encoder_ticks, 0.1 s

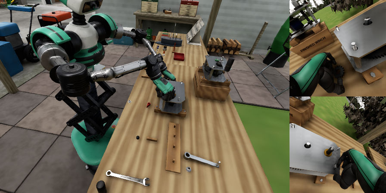R joints 95 35 -92 99 -127 77 -103, 575 -83 959, 0 0 -100, 99 -13 0, 2, tips 18 35 106, 18 59 108, 6 44 70, -10 42 63, -22 40 57. L joints 72 54 -82 107 40 -59 77, 552 166 859, 3 -20 -98, -99 -17 0, 30, tips 16 -15 108, 16 -79 108, 6 -43 75, -10 -40 66, -21 -39 60. Torso joints 256. Base. Camera 663 -687 1447, -24 74 -62, 93 35 5
3132,2446,1002,3172,599,2926,871,2,18,35,106,18,59,108,6,44,70,-10,42,63,-22,40,57,2863,2668,1117,3263,2508,1382,2929,30,16,-15,108,16,-79,108,6,-43,75,-10,-40,66,-21,-39,60,256,0,0,2048

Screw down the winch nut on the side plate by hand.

3132,2443,1002,3171,599,2926,872,8,20,30,106,17,65,108,6,44,70,-10,42,63,-22,40,56,2863,2669,1118,3263,2509,1382,2929,31,16,-15,108,16,-79,108,6,-43,75,-10,-40,66,-21,-39,60,256,0,0,2048
